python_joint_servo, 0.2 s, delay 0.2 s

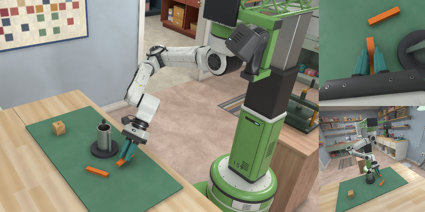R joints 91 75 -110 127 -135 50 33, 722 -92 46, 60 15 -78, 26 -96 2, 16. Torso joints 505. Base. Camera 1248 676 840, -57 -64 -51, -77 63 7
arm.servo_j([1.587, 1.306, -1.927, 2.221, -2.363, 0.879, 0.583])
arm.gripper.move(0.016)
torso.move(0.505)
base.move(0.000, 0.000, 0.000)

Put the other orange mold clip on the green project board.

arm.servo_j([1.594, 1.276, -1.959, 2.200, -2.389, 0.864, 0.578])
arm.gripper.move(0.032)
